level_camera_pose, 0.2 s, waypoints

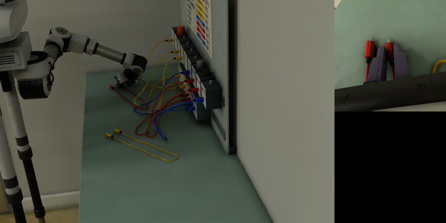R -283 856 2118, -50 64 58, 75 0 66, 13. Base. Camera 871, -3 43 90, 100 6 0
R429714779450564558575500566013 B500500500

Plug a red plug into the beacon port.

R429713780450564558575500566000
